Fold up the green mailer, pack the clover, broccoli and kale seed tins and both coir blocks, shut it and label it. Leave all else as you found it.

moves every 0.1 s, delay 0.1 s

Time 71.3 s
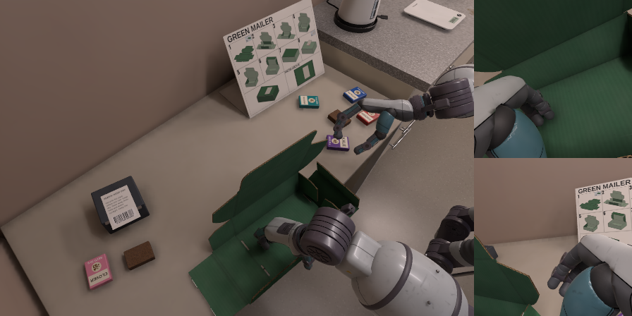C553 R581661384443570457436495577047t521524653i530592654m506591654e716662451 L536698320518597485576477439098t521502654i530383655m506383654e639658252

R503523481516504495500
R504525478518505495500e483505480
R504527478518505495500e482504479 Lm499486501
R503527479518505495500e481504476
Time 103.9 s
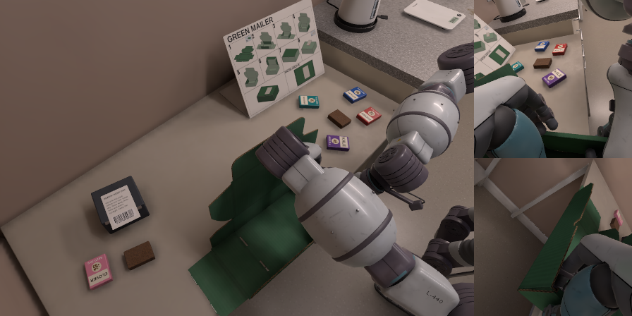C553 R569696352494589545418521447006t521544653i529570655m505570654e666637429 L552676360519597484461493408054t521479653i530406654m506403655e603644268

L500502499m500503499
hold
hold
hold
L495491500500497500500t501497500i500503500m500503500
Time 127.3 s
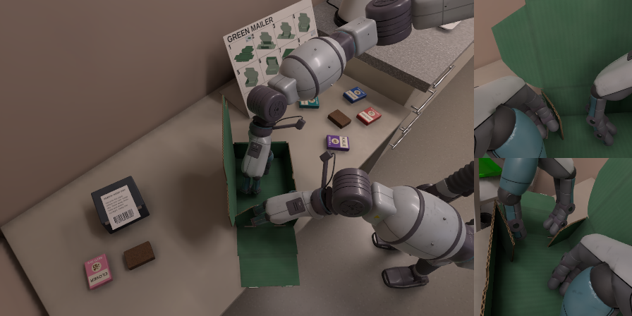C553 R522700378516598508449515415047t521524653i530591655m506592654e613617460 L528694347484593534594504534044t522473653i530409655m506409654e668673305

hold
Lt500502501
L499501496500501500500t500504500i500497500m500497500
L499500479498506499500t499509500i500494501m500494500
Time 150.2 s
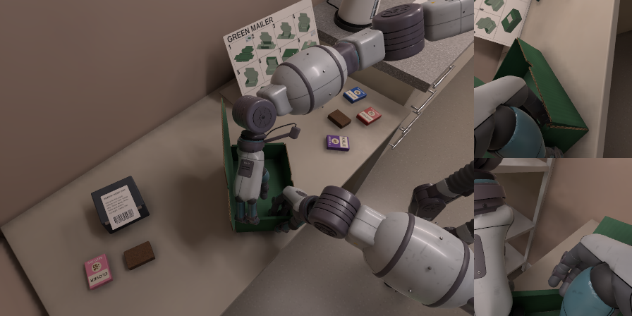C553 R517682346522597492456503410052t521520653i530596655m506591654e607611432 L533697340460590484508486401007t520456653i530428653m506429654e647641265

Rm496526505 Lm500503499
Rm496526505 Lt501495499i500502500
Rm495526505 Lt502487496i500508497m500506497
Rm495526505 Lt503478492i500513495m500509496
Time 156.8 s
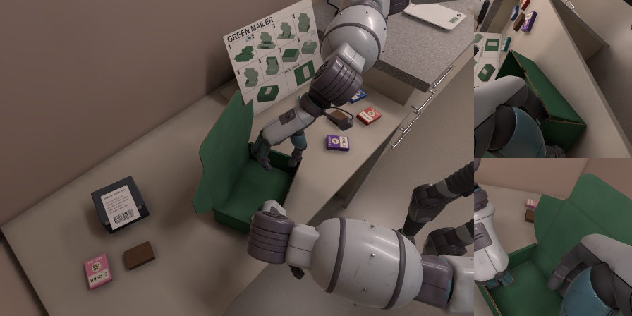C553 R533665372505599488400504495046t521525653i530591654m505592655e615605481 L515697335459590511448486416006t523456653i530428654m506431654e626629281

R520505550502501500500e524497543 Lt499500500i500499500m500499500
R520504549502501500500e526496542 L500493500t499504500i500495500m500495500
R521505549502501500500e527496541 L500478500t499509500i500490500m500489500
R521504550502501500500e529494540 L500463500t499512500i500486500m500486500
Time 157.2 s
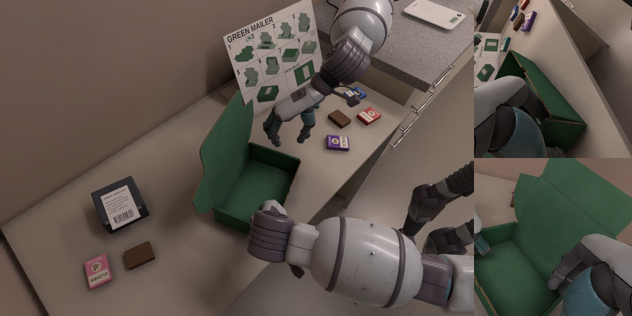C553 R542667393503599490400503497046t521525653i530591654m505592655e625604500 L515696335459591511448486416010t522458653i530425654m506429654e626629281

R521504550502501500500e530493538 L500459500t500512500i500487500m500486500
R521505550502501500500e532492537 L502463498501498499500t500511500i500489500m500488500
R521506550502502499500e533492536 L507472496502494499500i500495500
R521505550502502500500e534491534 L513482492502489498500i500499501m500496501
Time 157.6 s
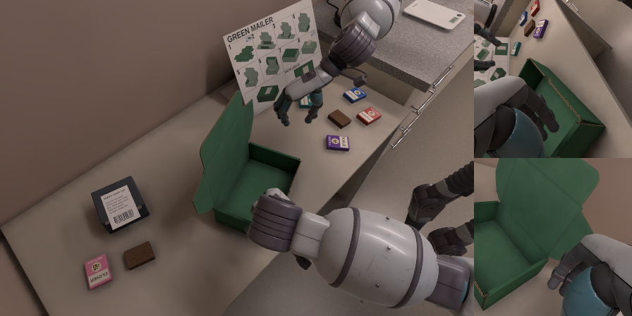C553 R551668414502600493400502498046t521525653i530591654m505592655e638601516 L516680335459590510449486415040t522471653i530410654m506412654e625625276

R521504549502501500500e536490533 L520491488504485498500
R521503549502501500500e537488531 L525495485505482498500
R521504549502501500500e537487529 L527498484505481498500
R521505549502501500500e538486527 L526499484505481497500e534506467
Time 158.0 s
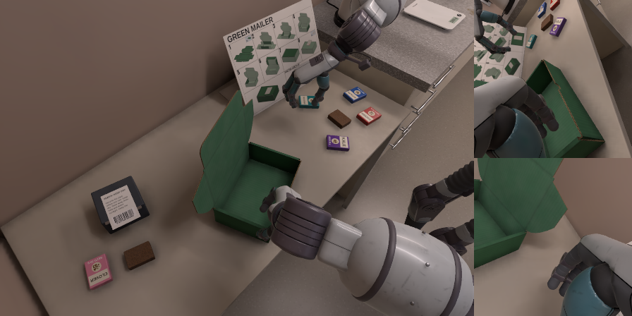C553 R560670436501600496400501500046t521525653i530591654m505592655e654597530 L523675330459591505467491406047t521475653i530408655m505408655e635627264

R521506550502501500500e539486525 L526499485505481497500
R519505549502502500500e539485523 L525498485505481498500
R520508547e537485520 L526499485505482498500
R517516539501501500500 L526499484505482497500
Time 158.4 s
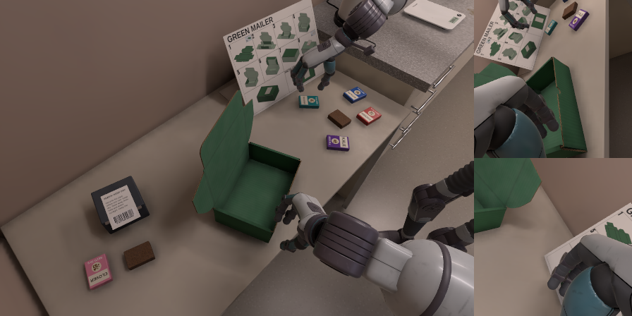C553 R568672456500600498400500502046t521525653i530591654m505592655e670591541 L534674323462593500495498400047t521475653i530409655m505408655e649629251

R510530524 L525498484506481497500
R504534510501500500500 L524498484505481498500
R500522503 L524499484505481498500
L524498484505481498500
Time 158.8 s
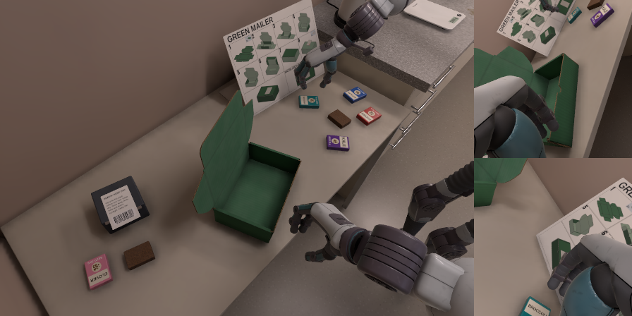C553 R574683468500600500400500503046t521525653i530591654m505592655e678591544 L545673316466594496523504403047t521475653i530409655m506408655e664629240

L526497484505481497500
L527498485505481497500
R501500500 L526497485504481498500
L525498485504481498500
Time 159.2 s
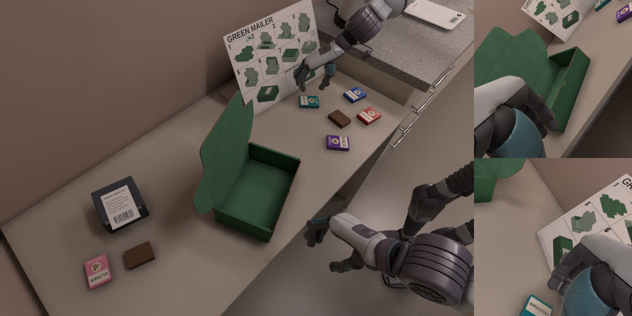C553 R573684468500600500400500503046t521525653i530591654m505592655e678592544 L556672310472596494549509413047t521475653i530409655m505408655e677626231

L524498484505481497500
L525498484505481497500
L525498484504481497500
L525498484504481498500
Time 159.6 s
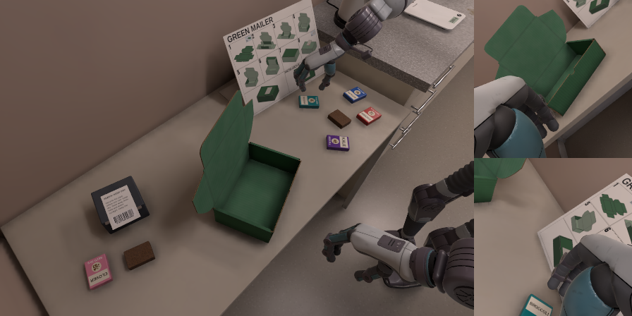C553 R573684468500600500400500503046t521525653i530591654m505592655e678592544 L567671303477597493572512431047t521475653i530409655m505408655e690622225

L525498483504481498500
L526498484504481497500
L525497484504481497500
L525498484504481497500
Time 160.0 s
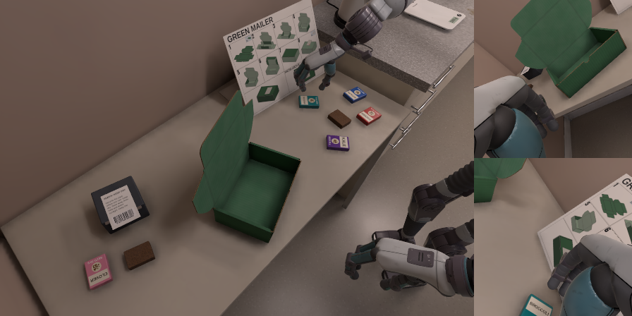C553 R573684468500600500400500503046t521525653i530591654m505592655e678592544 L578670296483598494588513455047t521475653i530409655m506408655e702618220

L525498484504481497500
L526498484504481497500
L525498483504481497500
L525498483504480497500e525503502
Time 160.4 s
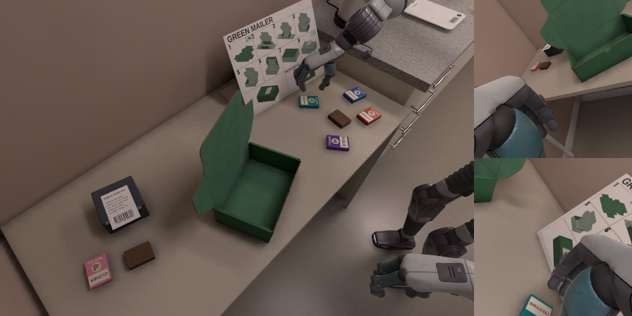C553 R573684468500600500400500503046t521525653i530591654m505592655e678592544 L588669289488599496598511482047t521475653i530409655m506408655e713614218

L525498483503480496500e525508504
L521499487502484497500
L511500493501492498500
L503501498
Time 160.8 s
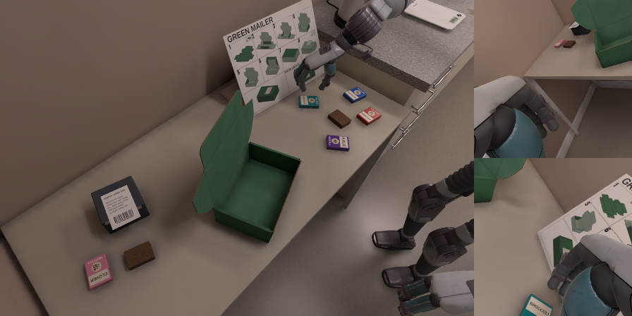C553 R573684468500600500400500503046t521525653i530591654m505592655e678591544 L599667283492600499599508509047t521475653i530409655m506408655e724616219

hold
hold
hold
hold
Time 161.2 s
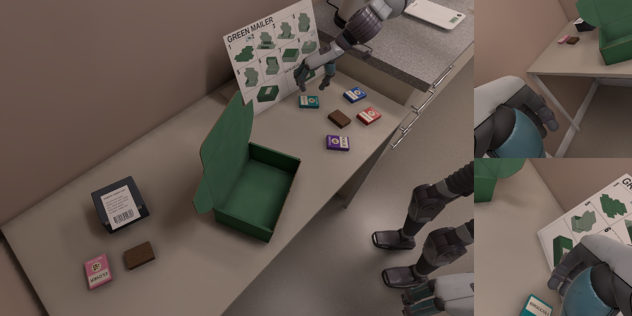C553 R573684468500600500400500503046t521525653i530591654m505592655e678592544 L599668282493600499599507511047t521475653i530409655m506408655e724616219

R500499500
hold
hold
hold
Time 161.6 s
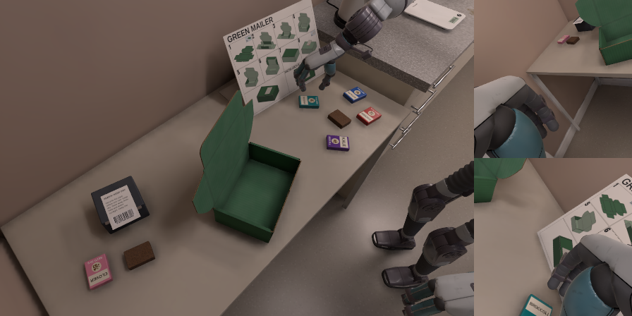C553 R573684468500600500400500503046t521525653i530591654m505592655e678591544 L599668282493600499599507511047t521475653i530409655m506408655e724616219

R501516502500501500500t500496500i500504500m500503500
R501531503t500493500i500507500m500507500
R502535502500501500500t500490500i500510500m500510500
R500528502t500489500i500511500m500511500e496509496
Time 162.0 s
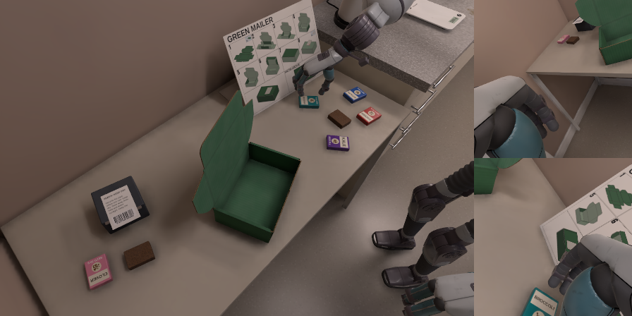C553 R574692468501600500400501504056t521520653i530596654m505596655e677594543 L599668282493600499599507511047t521475653i530409655m506408655e724616219

R500524501t500489500i500511500m500511499
R500521500t500488500i500511500m500511500
R501514499t500488500i500511500m500511500
Rt500488500i500511500m500511500
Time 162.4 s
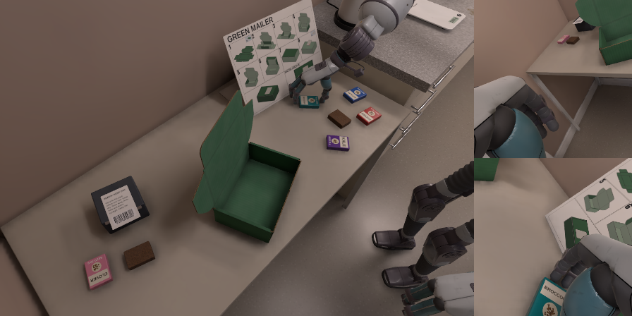C553 R574702469500600500400500504084t521506653i530610655m505611654e676598541 L599668282493600499599507511047t521475653i530409655m506408655e724616219

Rt500491500i500509500m500510500
Ri500505500m501508500
Rm501506500
L500500500
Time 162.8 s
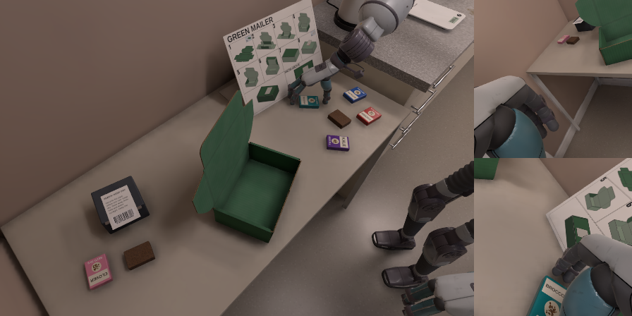C553 R574702469500600500400500504105t521495653i530621655m506621654e676599541 L599668282493600499599507511047t521475653i530409655m506408655e724616219

Rt500505500i500496500m500496500
Rt500506500i500495500
Rt500506500i500495500
Rt500506500i500495500m500495500
Rt500506500i500495500m500495500
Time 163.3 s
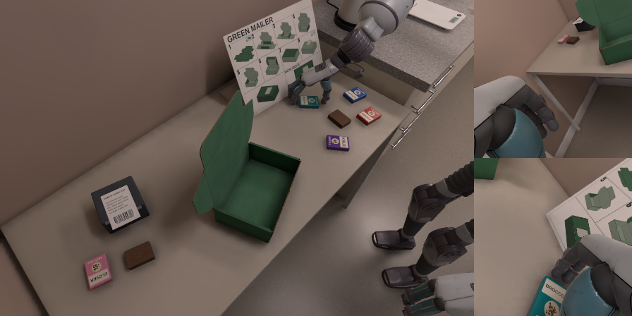C553 R574702469500600500400500504095t521501653i530615655m506619654e676599541 L599668282493600499599507511047t521475653i530409655m506408655e724616219

Rt500506500i500495500m500495500
Rt500505500i500495500m500495500
Rt500505500i500495500m500495500
Rt500505500i500495500m500495500
Rt500505500i500495500m500495500
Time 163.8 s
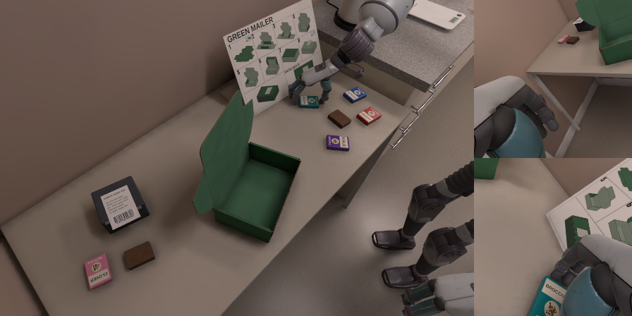C553 R574702469500600500400500504081t521509653i530608655m506612654e676599541 L599668282493600499599507511047t521475653i530409655m506408655e724616219

Rt500505500i500495500m500495500
Rt500499500i500499500m500495500
Rt500499500m499495500
Rm499495500
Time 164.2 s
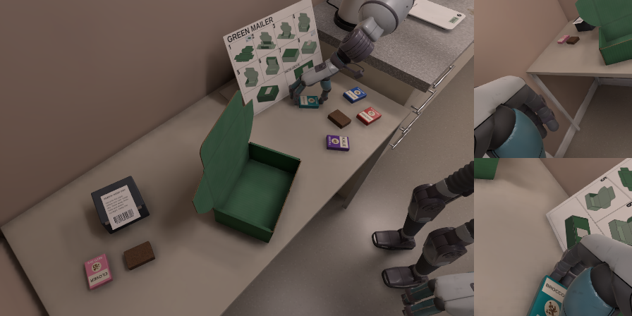C553 R574702469500600500400500504073t521512653i530605655m506606654e676599541 L599668282493600499599507511047t521475653i530409655m506408655e724616219

Rm500495500
Rt500504500i500498500m501500500
Rt501511500i500494500m500499500
Rt501518499i500489499m500497499
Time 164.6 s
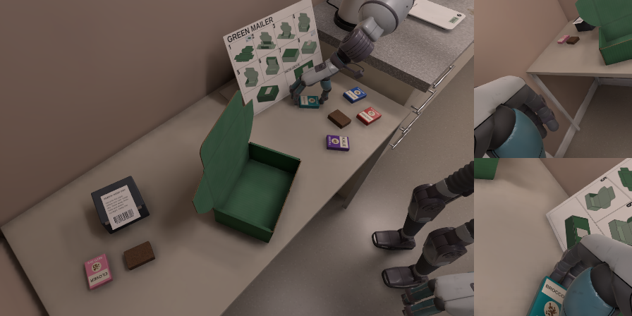C553 R574702469500600500400500504073t521511653i530604655m506604654e676599541 L599668282493600499599507511047t521475653i530409655m506408655e724616219

Rt501519498i500488499m500494499
Ri500487499m500492499
Rt500518498
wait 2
R500479500
R500458500
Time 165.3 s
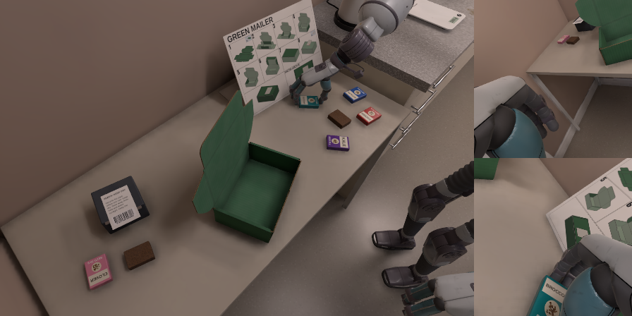C553 R574702469500600500400500504070t521513653i530603654m506603654e676599541 L599668282493600499599507511047t521475653i530409655m506408655e724616219

R499446500
R500451496e504480506
R498460487500501500500e495487501
R495470475500502500500
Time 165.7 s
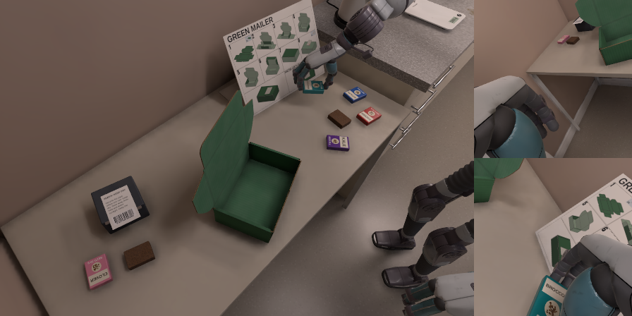C553 R574681468499600500400499505070t521513653i530603654m506603654e679591544 L600667282493600499599507511047t521475653i530409655m506408655e724616219

R494484462500503499500
R491490454500503499500
R491494449500504500500e461517477
R492495448501504500500e459517474
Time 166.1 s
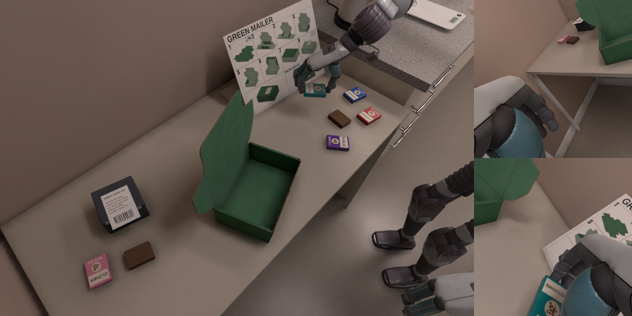C553 R571674452500600499400500509070t521513653i530603654m506603654e669594540 L599668282493600499599507511047t521475653i530409655m506408655e724616219

R493495448501504500500e460517471
R492495449500504500500e461518468
R492494449500504500500e462516466
R493496449501504500500e462516464
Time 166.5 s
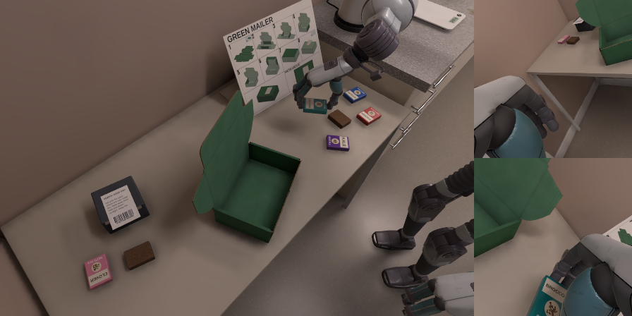C553 R567672430500600499401500516070t521513653i530603654m506603654e653601528 L599668282493600499599507511047t521475653i530409655m506408655e724616219

R492494448500503500500e463515461
R493496449500503500500e464514459
R491496450500504500500e466513457
R488496451501504500500e468511455
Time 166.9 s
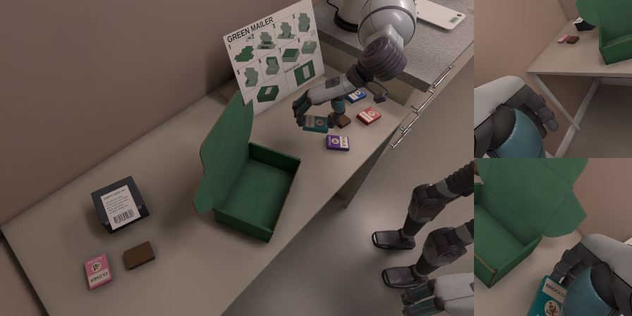C553 R564670408500600500402500521070t521513653i530603654m506603654e637607512 L599668282494600499599507511047t521475653i530409655m506408655e724616219

R482498454501504501500e470509454
R477500457500504501500e473507455
R471503461500504500500e475506456
R466503464500504500500e477504456
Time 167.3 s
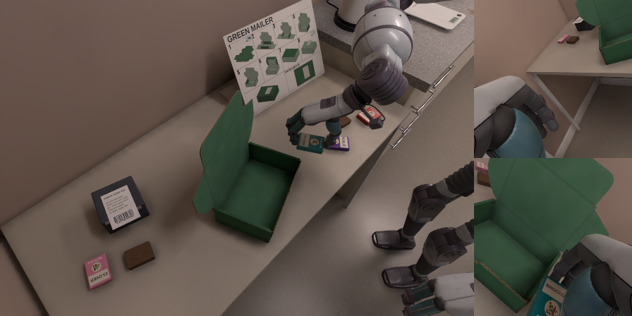C553 R556670390501600500404501527070t521513653i530603654m506603654e624611493 L599668282493600499599507511047t521475653i530409655m506408655e724616219

R464505465500504501500e479503455
R462504465500503501500e481501455
R462503465500503501500t502518499e483500453
R462504465500504501500e485500452
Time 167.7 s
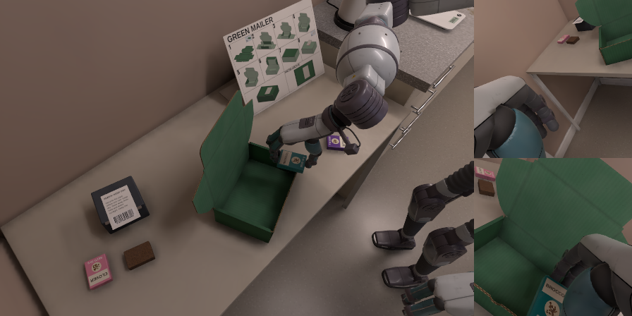C553 R540672375501600500405501532070t521513653i530603654m506603654e614612474 L599668282493600499599507511047t521475653i530409655m506408655e724616219

R462505465499504502500e487499451
R462505466499504502500e489497450
R462503466500504502500e490495447
R463505467500504501500e492495445
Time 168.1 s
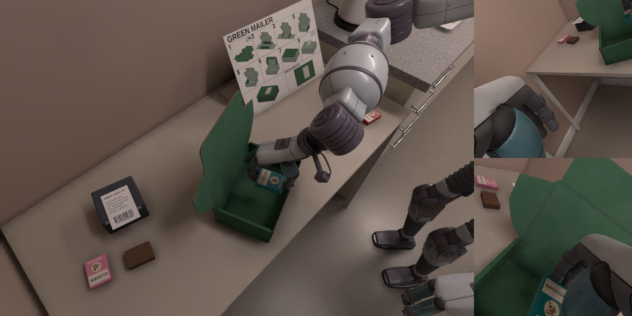C553 R524674360501600500407501538070t522513653i530603654m506603654e608612452 L599667282493600499599507511047t521475653i530409655m506408655e724616219

R470515472500503501500e497500452
R478521481500502502500e501504463
R488517491
hold
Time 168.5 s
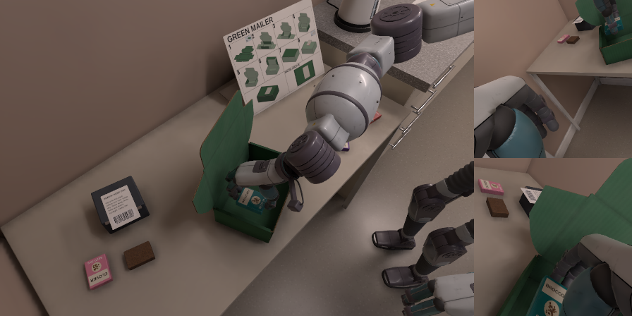C553 R513680350502600501409501542070t522513653i530603654m506603654e606611431 L599668282494600499599507511047t521475653i530409655m506408655e724616219

hold
hold
hold
hold
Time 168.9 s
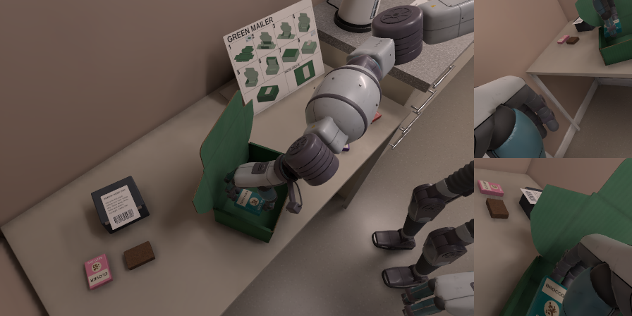C553 R512681350500600500409500542070t522513653i530603654m506603654e607611430 L599668283493600499599507511047t521475653i530409655m506408655e724616219

R499500499t500519498
hold
R500500500
R500500500
hold
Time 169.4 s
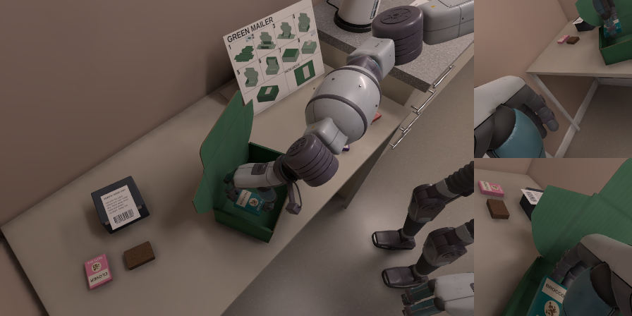C553 R512681350500600500409500542070t521513653i530603654m506603654e607611429 L599668282493600499599507511047t521475653i530409655m506408655e724616219

hold
R500519500
R501538501
R502544501
R500532501e506511492
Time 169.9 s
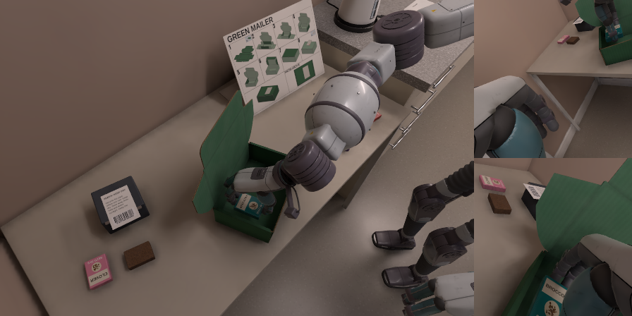C553 R512689350501600500409500541070t521513653i530603654m506603654e608615427 L600668282493600499599507511047t521475653i530409655m506408655e724616219

R500524500e504506492
R501522500
R501514500
hold
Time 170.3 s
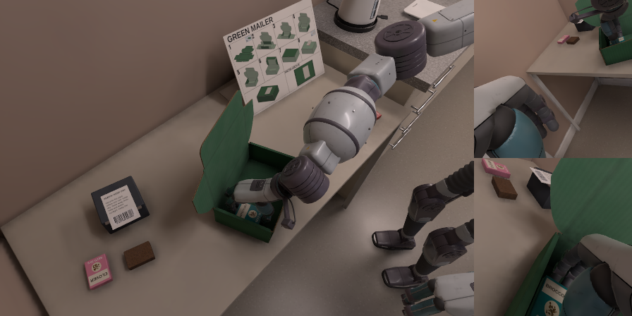C553 R512701350501600500409500542070t521513653i530603654m506603654e611619424 L599668282493600499599507511047t521475653i530409655m506408655e724616219

hold
hold
hold
R500500500
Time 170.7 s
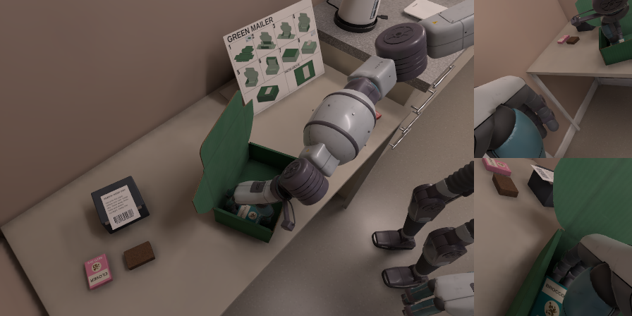C553 R512702350500600500409500542070t521513653i530603654m506603654e611620423 L599668282493600499599507511047t521475653i530409655m506408655e724616219

hold
R501500501
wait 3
Rt500509500i500494500m500497500
Rt501500500i500499500m500499500
Rt500499500i500501500m500501500
hold
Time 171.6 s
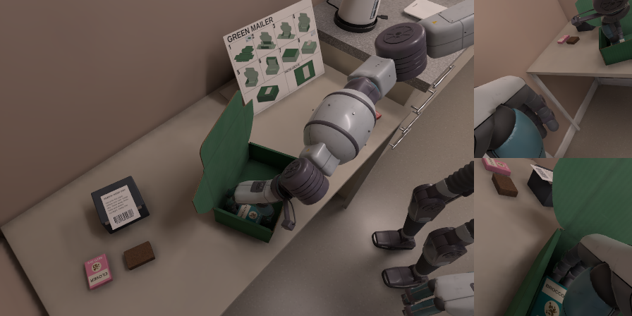C553 R512702350500600500409500542072t521511653i530603654m506603654e611620424 L599668282493600499599507511047t521475653i530409655m506408655e724616219

Rt499500500i500501500m500501500
Rt500499500i500501500m500501500
Rt500495500i500505500m500505500
Rt500491500i500508500m500508500
Ri500508500m500509500
Rm500505500
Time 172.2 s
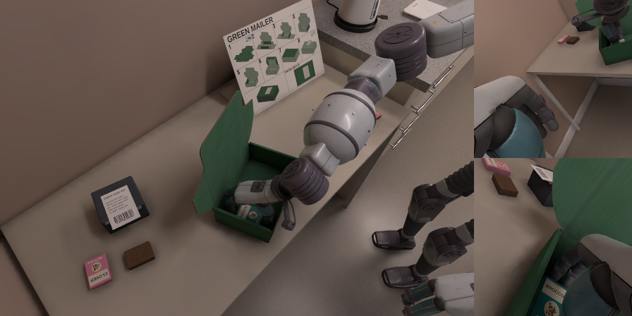C553 R512702350500600500409500542086t521504653i530611655m506611654e611620424 L599668282493600499599507511047t521475653i530409655m506408655e724616219

hold
hold
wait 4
R500489500
R500469500
